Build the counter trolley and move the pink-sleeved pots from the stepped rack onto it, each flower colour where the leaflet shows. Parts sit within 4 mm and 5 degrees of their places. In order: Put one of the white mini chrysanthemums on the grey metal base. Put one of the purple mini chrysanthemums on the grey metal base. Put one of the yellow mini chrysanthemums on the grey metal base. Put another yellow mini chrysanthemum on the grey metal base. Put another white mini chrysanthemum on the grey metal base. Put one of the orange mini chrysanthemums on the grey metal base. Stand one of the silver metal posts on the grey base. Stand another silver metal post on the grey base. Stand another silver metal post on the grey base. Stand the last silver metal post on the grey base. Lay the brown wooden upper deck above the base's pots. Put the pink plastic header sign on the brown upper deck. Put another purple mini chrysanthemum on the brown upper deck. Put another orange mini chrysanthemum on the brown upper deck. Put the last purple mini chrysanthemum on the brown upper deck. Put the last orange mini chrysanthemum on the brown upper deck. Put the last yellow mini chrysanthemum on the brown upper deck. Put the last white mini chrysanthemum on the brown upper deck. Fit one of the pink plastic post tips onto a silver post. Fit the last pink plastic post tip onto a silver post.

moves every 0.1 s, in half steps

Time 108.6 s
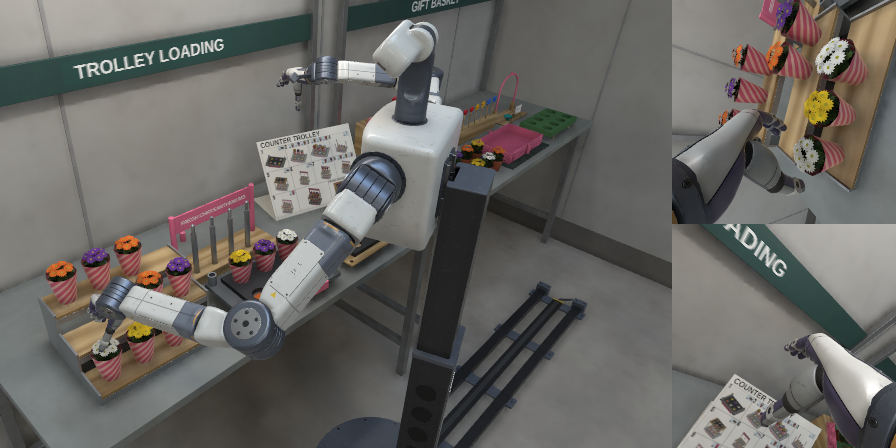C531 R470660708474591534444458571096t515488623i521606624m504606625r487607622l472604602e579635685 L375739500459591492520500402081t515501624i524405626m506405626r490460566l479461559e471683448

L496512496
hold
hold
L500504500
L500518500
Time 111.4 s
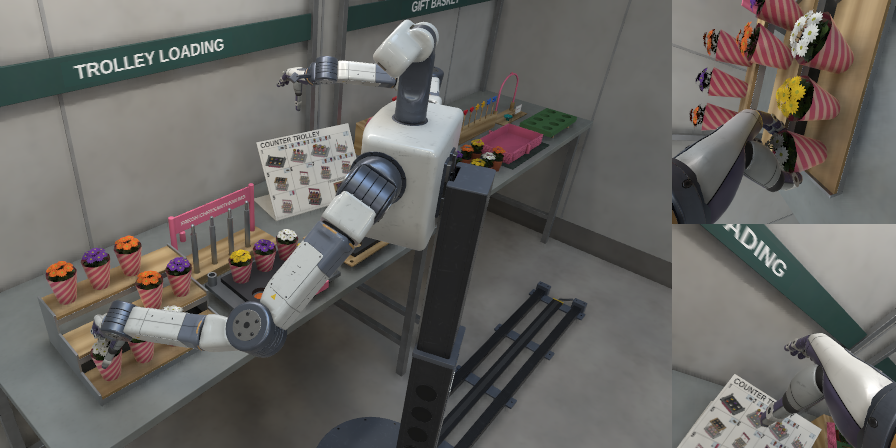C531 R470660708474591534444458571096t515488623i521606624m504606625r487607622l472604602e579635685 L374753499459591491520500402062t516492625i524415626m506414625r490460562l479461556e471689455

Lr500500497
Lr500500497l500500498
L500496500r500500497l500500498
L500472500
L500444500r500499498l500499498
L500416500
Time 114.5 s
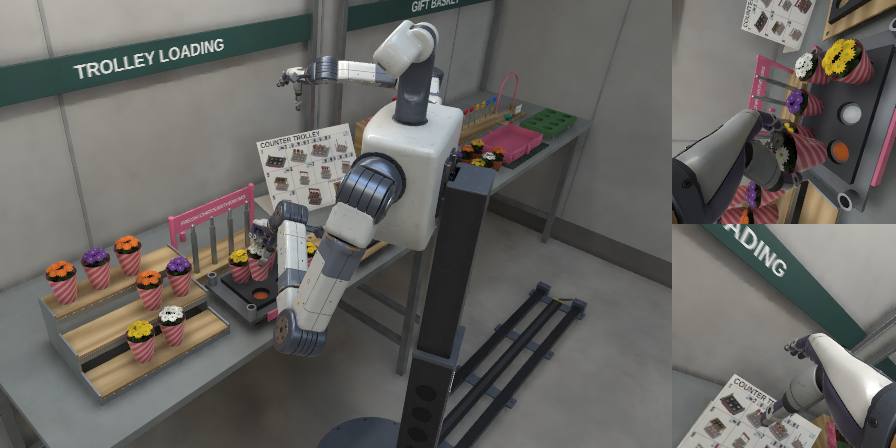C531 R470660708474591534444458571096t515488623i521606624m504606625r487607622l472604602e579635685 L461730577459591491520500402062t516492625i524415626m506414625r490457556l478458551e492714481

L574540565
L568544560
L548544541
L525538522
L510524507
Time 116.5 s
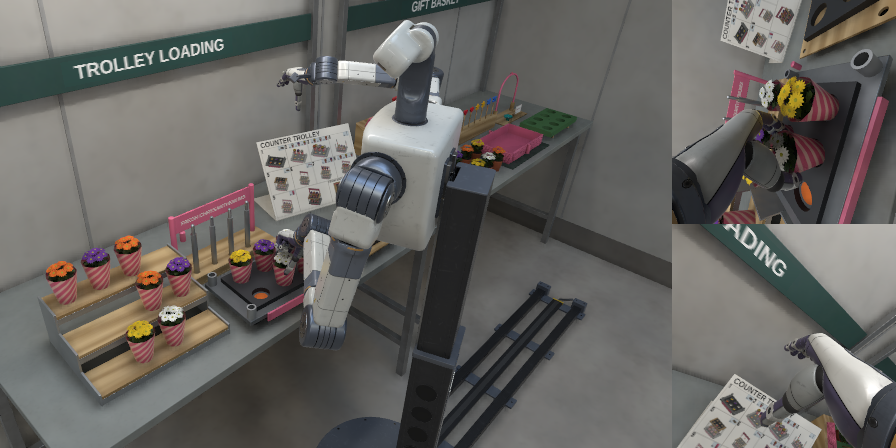C531 R470660708474591534444458571096t515488623i521606624m504606625r487607622l472604602e579635685 L476748590459591491520500402062t516492625i524415626m506414625r490457556l478458551e504718490

L500506500
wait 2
Lt500490500i500504500m500505500
Lt500497500i500501500m500502500
Lt500501500i500499500m500499500
Lt500503500i500496500m500497500
Lt500505500i500494500m500494500r500500501
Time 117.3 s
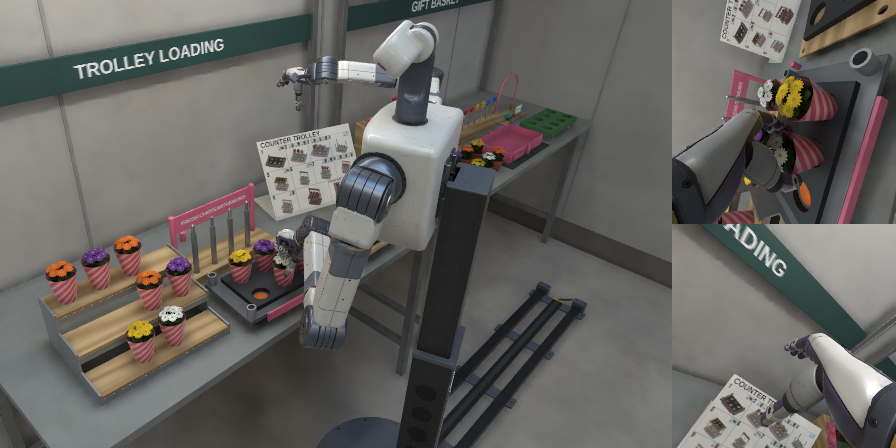C531 R470660708474591534444458571096t515488623i521606624m504606625r487607622l472604602e579635685 L476749590459591491520500402066t514494625i523414626m506413625r490457556l478458551e504718490

Lt501508500i500491500m500492500r500503503l500501501
Lt501506500i500494500r500502506l501502505
Lr500501504l500502504
Lr500500503
Lr500500502l501502503
Ll501501503
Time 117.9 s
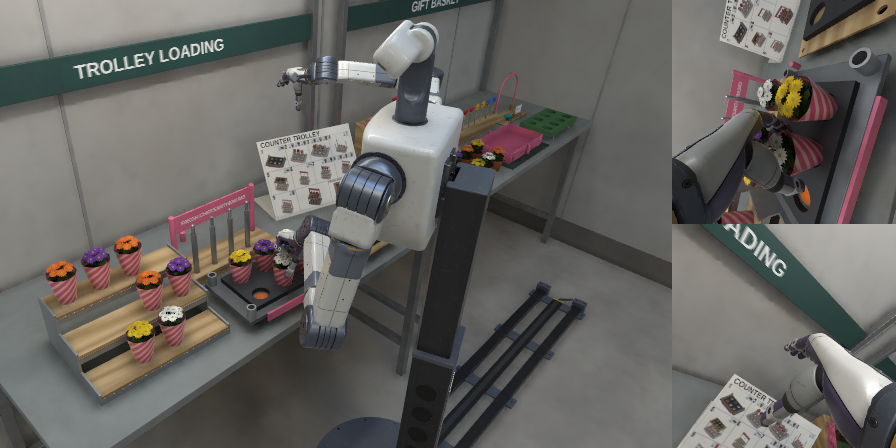C531 R470660708474591534444458571096t515488623i521606624m504606625r487607622l472604602e579635685 L476749590459591491520500402081t515502625i524406626m506405625r490460562l479462556e504718490

Lr500500502
Lr500500502
L500492500r500500502l500500501
L500470500r500500502l500500501
L496448500
L482438495l500499501
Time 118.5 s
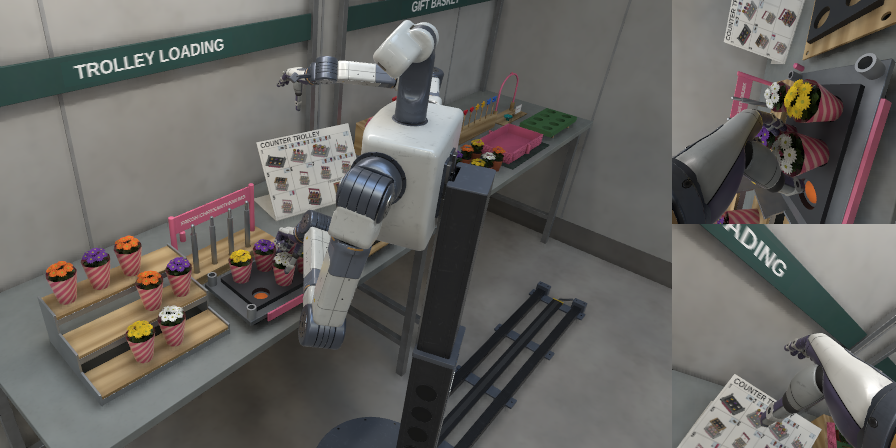C531 R470660708474591534444458571096t515488623i521606624m504606625r487607622l472604602e579635685 L476743590459591492520500402081t515502625i524406626m506405625r490460565l479462559e503718491

L462436492
L437438486498498500500
L413440481
L401446478500498500500
L399450476500498500500
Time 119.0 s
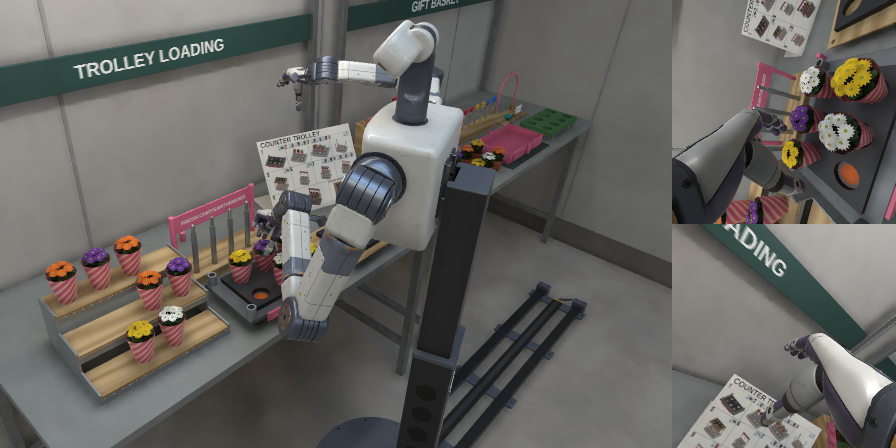C531 R470660708474591534444458571096t515488623i521606624m504606625r487607622l472604602e579635685 L458727586459591491521500402081t515502625i524406626m506405625r490460566l478461559e491715492

L397454476500498500500
L397458476500498500500
L397460478500498500500
L397462478500498500500
L393464475500496500500
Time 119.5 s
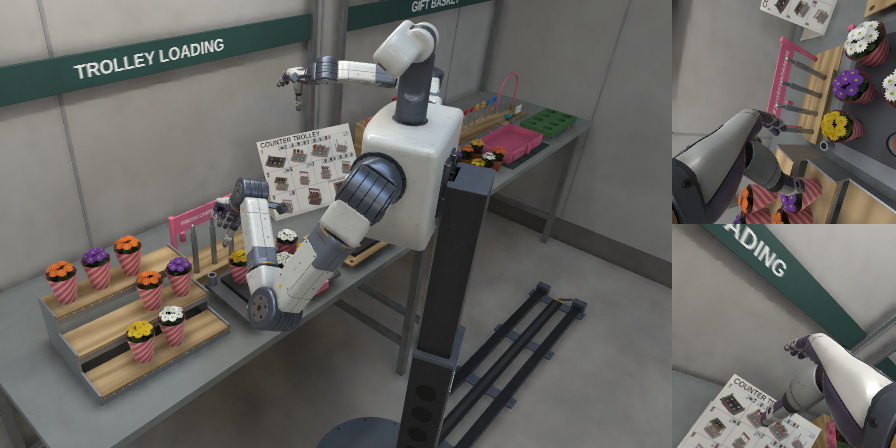C531 R470660708474591534444458571096t515488623i521606624m504606625r487607622l472604602e579635685 L431716580459591490523499403081t515502625i524406626m506405625r490460566l478461559e475707491

L393468475
L395470475
L393470475500498502500
L393472475
L391476475502498502500
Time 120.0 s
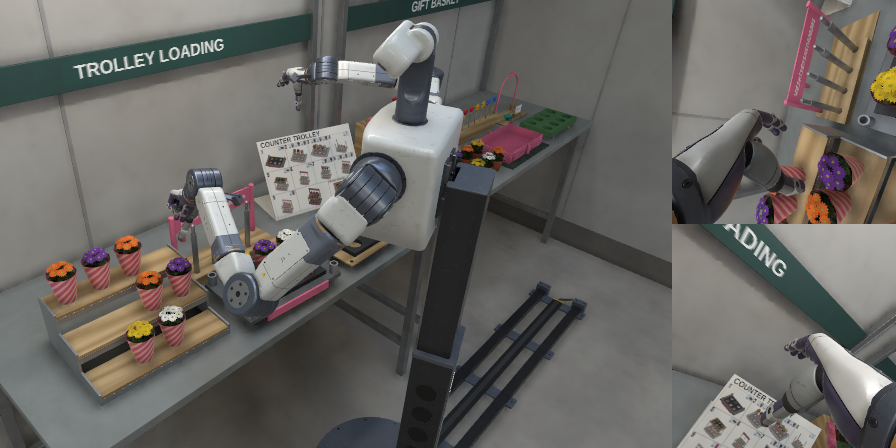C531 R470660708474591534444458571096t515488623i521606624m504606625r487607622l472604602e579635685 L402708574459591489525499403081t515502625i524406626m506405625r490460566l478461559e463697491

L389480475502498500500
L393486475500498500500
L399496476
L411508478500498502500
L441520486
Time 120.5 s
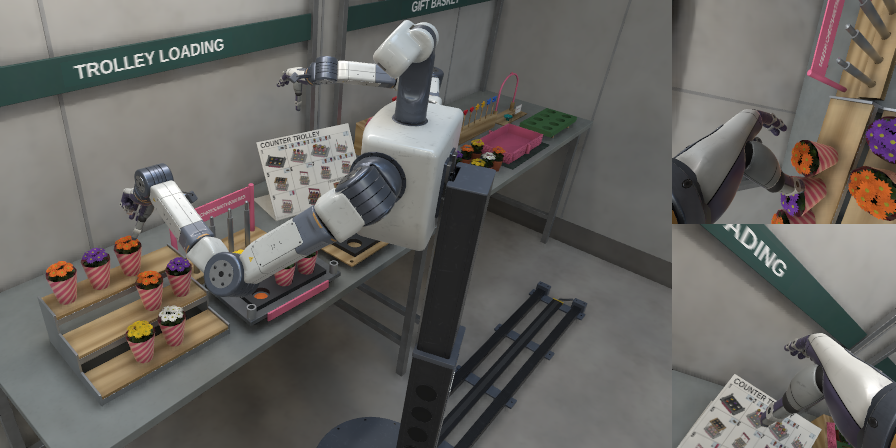C531 R470660708474591534444458571096t515488623i521606624m504606625r487607622l472604602e579635685 L375706567460591488527499404081t515502625i524406626m506405625r490460566l478461559e453686495

L472526494
L490520497
hold
hold
hold
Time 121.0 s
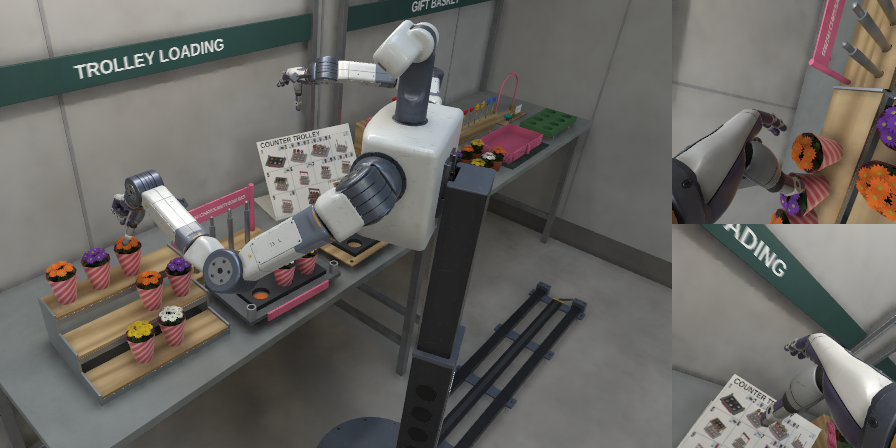C531 R470660708474591534444458571096t515488623i521606624m504606625r487607622l472604602e579635685 L371710566459591488527500404081t515502625i524406626m506405625r490460566l478461559e453686496

L500518502
L500536502
L502548502
L500550502
L500546502
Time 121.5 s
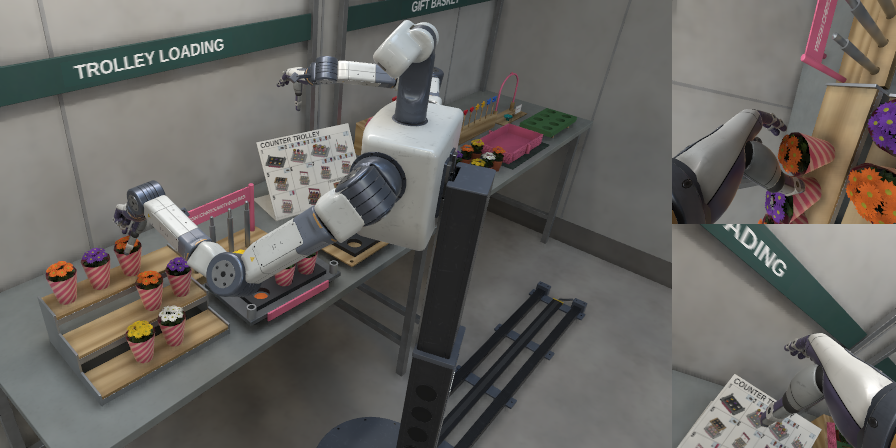C531 R470660708474591534444458571096t515488623i521606624m504606625r487607622l472604602e579635685 L371719567459591488527500404081t515502625i524406626m506405625r490460566l478461559e455688496

L500536500
L502520500
hold
L500500500
hold
Lt500495500i500504500m500506500
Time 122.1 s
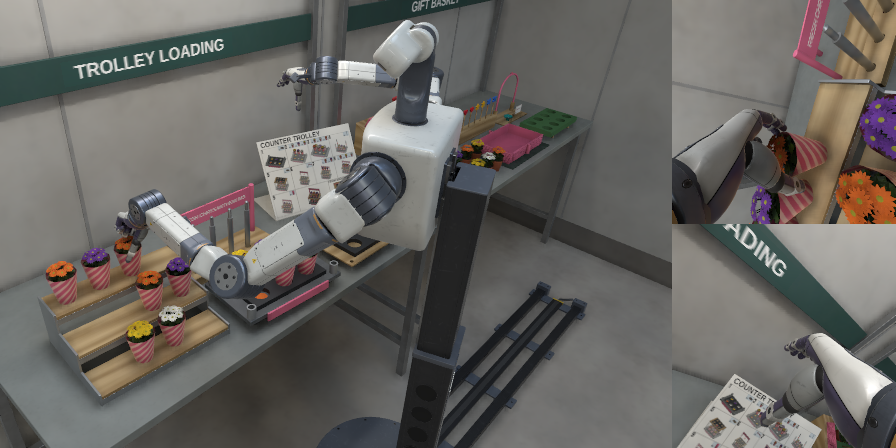C531 R470660708474591534444458571096t515488623i521606624m504606625r487607622l472604602e579635685 L371723567459591488527500404081t515502625i524406626m506405625r490460566l478461559e456690496

Lt500489500i500510500m500512500
Lt500489500i500510500
Lt500496500i500501500m500501500
Lt500492500i500501500m500502499r500500498l501500498
Lt500487500i500503500m500505499r500500497
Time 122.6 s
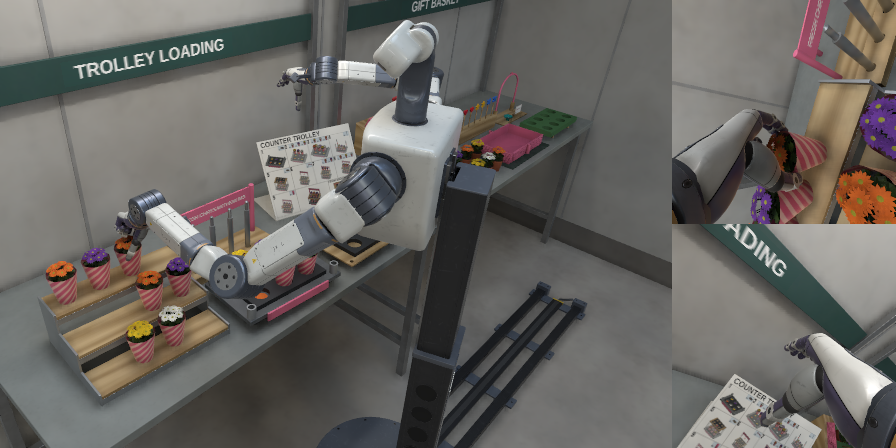C531 R470660708474591534444458571096t515488623i521606624m504606625r487607622l472604602e579635685 L371723567459591488527500404064t516492625i524414626m506412625r490460565l479461558e456690496

Lm500507499l501500497
Lt500487499i500507500m500510499r500500497
Lr500500497l501500498
Lr500500497l500500498
Lr500500497l500500498
L500494500
L500470500r500499497l500499498
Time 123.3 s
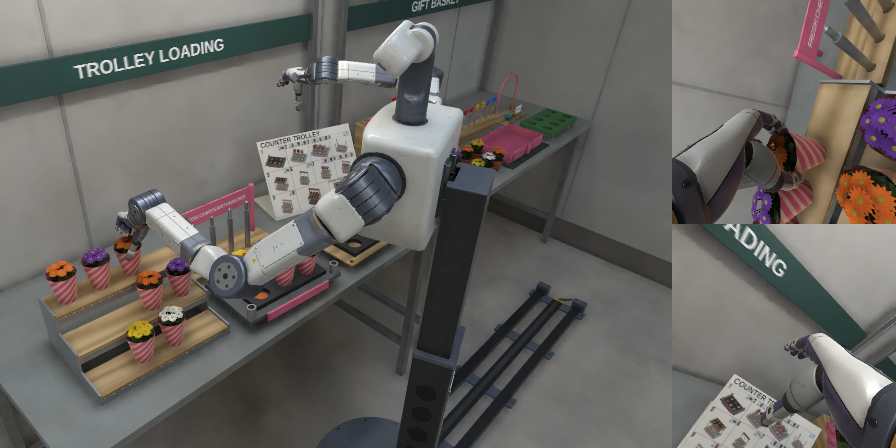C531 R470660708474591534444458571096t515488623i521606624m504606625r487607622l472604602e579635685 L371723567459591488527500404062t516492625i524415626m506414625r490460559l479461554e456690496

L506444500
L526424502
L550420503t499486499r499499499l500499499
L576432507
L598454508
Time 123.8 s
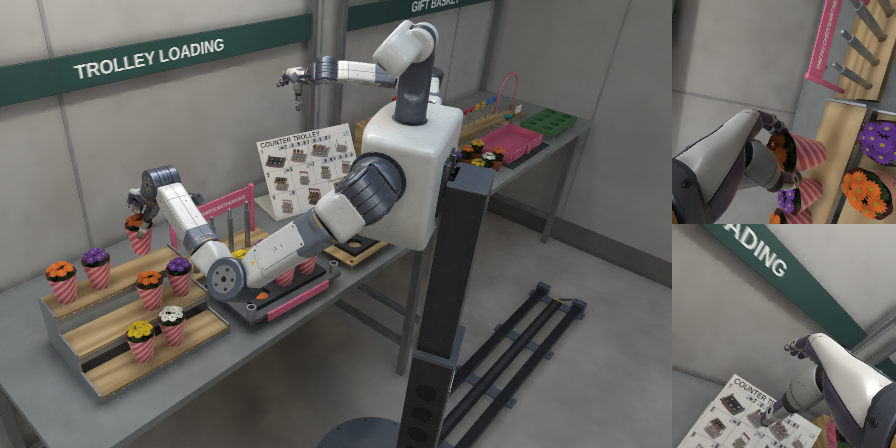C531 R470660708474591534444458571096t515488623i521606624m504606625r487607622l472604602e579635685 L383705568459590489527500404062t515492625i524415626m506414625r490459557l478459552e455689492

L610478511t500486499r500499499l500499499
L614494511
L614508511
L612516511
L614524511
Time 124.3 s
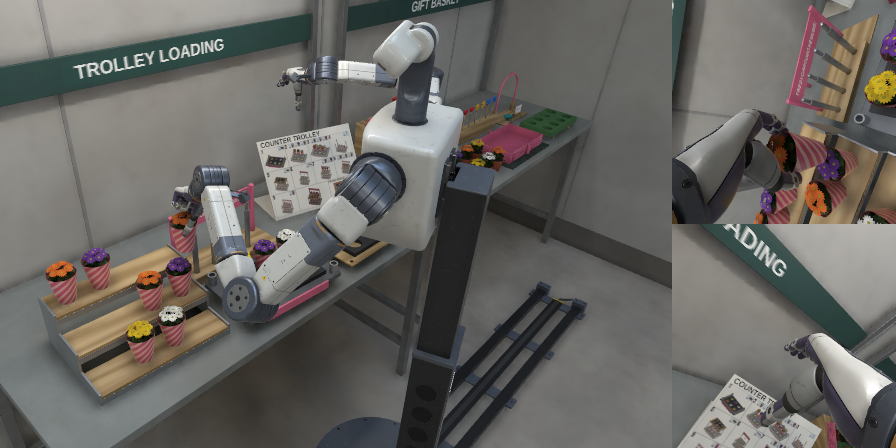C531 R470660708474591534444458571096t515488623i521606624m504606625r487607622l472604602e579635685 L413705570459590488527500404062t515492625i524415626m506414625r490458556l478458551e464697487

L612530511
L608536509
L606544509
L602550510
L598556510
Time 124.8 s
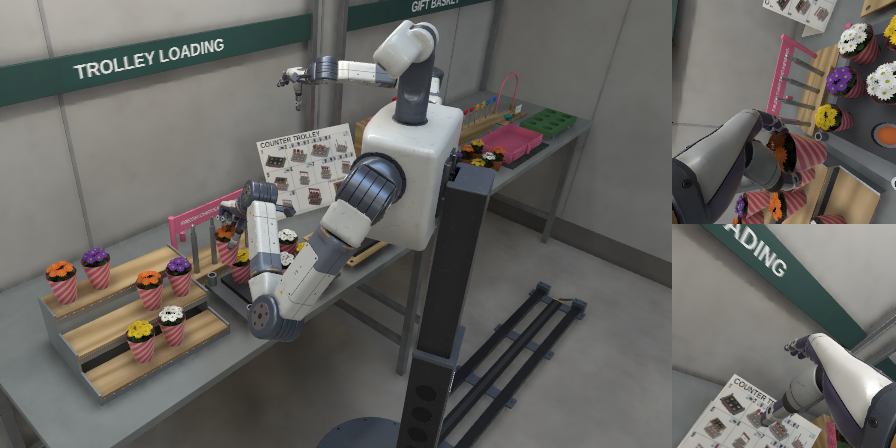C531 R470660708474591534444458571096t515488623i521606624m504606625r487607622l472604602e579635685 L438715573459590488527500404062t515492625i524415626m506414625r490458556l478458551e478707484

L590564510
L584574507
L570582506
L554586505
L530574502
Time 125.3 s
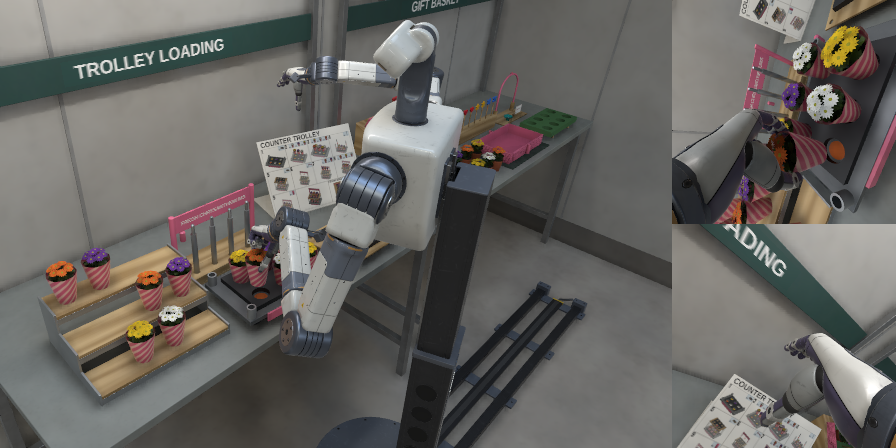C531 R470660708474591534444458571096t515488623i521606624m504606625r487607622l472604602e579635685 L459737575459591488527500404062t515492625i524415626m506414625r490458556l478458551e494714479

L514558501
L502530500
L500510500
hold
hold
hold
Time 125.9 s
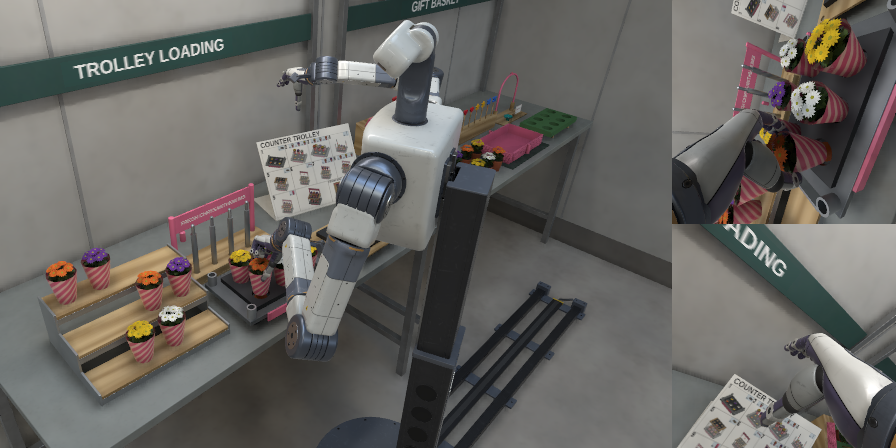C531 R470660708474591534444458571096t515488623i521606624m504606625r487607622l472604602e579635685 L460742574459591488527500404062t515492625i524415626m506414625r490458556l478458551e498715477

L500504500
L500508500
L502512500
L502512502
L500512500t501486499i499505499r500499500
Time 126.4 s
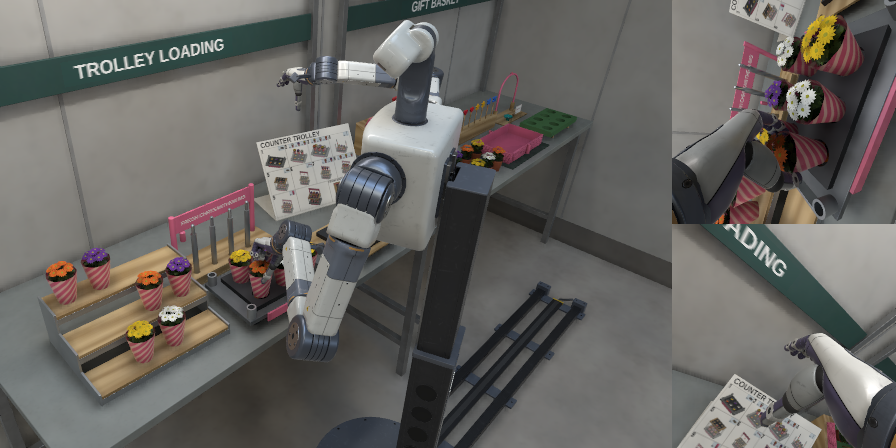C531 R470660708474591534444458571096t515488623i521606624m504606625r487607622l472604602e579635685 L460745575459591488527500404062t515492625i524415626m506414625r490458556l478458551e498715477

L500510500
L500512500
L500512500
L500510500
L500510500
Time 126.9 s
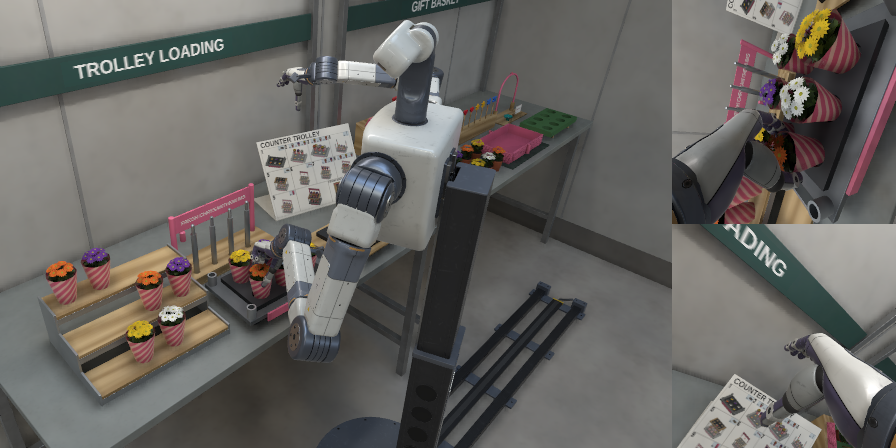C531 R470660708474591534444458571096t515488623i521606624m504606625r487607622l472604602e579635685 L460748575459591488527500404062t516492625i524415625m506414625r490457556l478458551e499715477

L500510500
hold
hold
L500500500
hold
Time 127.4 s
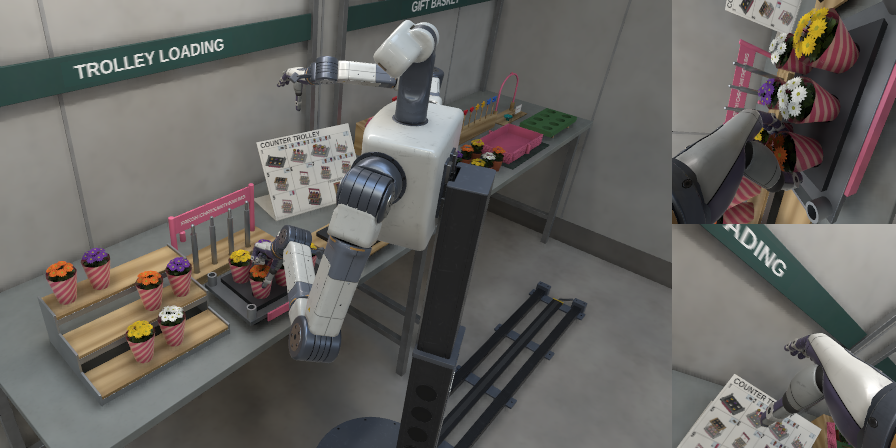C531 R470660708474591534444458571096t515488623i521606624m504606625r487607622l472604602e579635685 L460748575459591488527500404062t516492624i524415625m506414625r490457556l478458551e499715477

hold
L498500500
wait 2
L500500500t500493500i500503500m500504500
Lt499500500i500501500m500501500
Lt500502500i500498500m500498500
Lt500504500i500495500m500496500
Lt500508500i500489500m500491500r500501502l500501501
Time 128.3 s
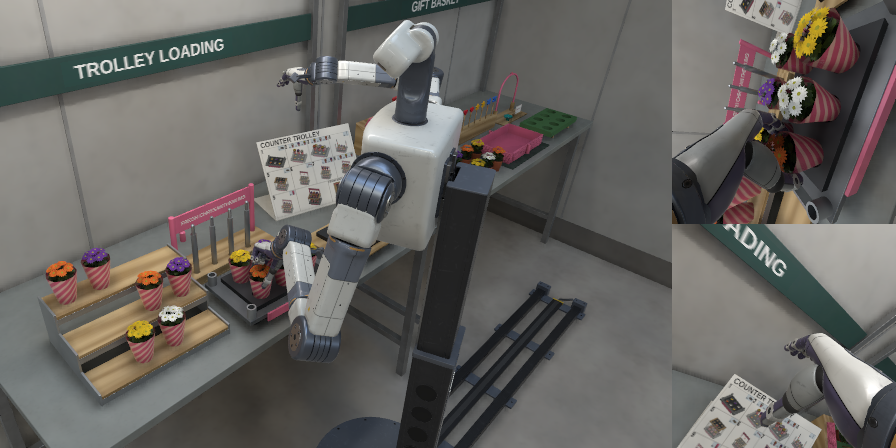C531 R470660708474591534444458571096t515488623i521606624m504606625r487607622l472604602e579635685 L460748575459591488527500404067t516494624i524413625m506412625r490457556l478458551e499715477

Li500492500r500500504l501502505
Lt499505500m500496500r500501503l500501503
Lt499501500r500502506l501502504
Ll501502503
Lr500499503
